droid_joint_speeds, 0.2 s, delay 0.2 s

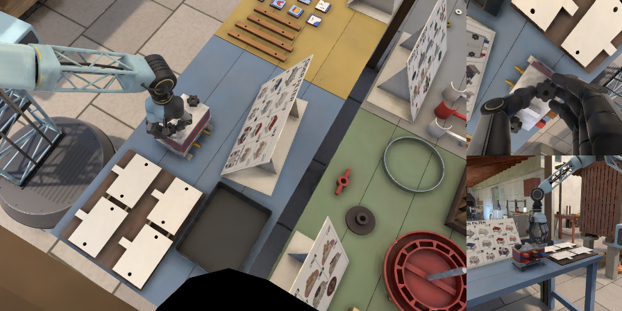R joints 22 53 53 105 -55 51 -152, 688 181 149, 0 0 -100, -87 -50 0, 32, tips 0 -26 175, 30 21 177, 0 29 179, -30 21 177. Torso joints 580. Base. Camera 1105 -265 1222, -16 38 -91, 89 45 3

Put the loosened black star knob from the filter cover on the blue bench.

[0.02, -0.04, 0.03, -0.01, 0.05, 0.04, -0.03, 0.88, 0.000, -0.023, 0.008, 0.000, 0.011, 0.005, 0.000, 0.008, 0.005, 0.000, 0.011, 0.005, 0.000, 0.000, 0.000, 0.00]
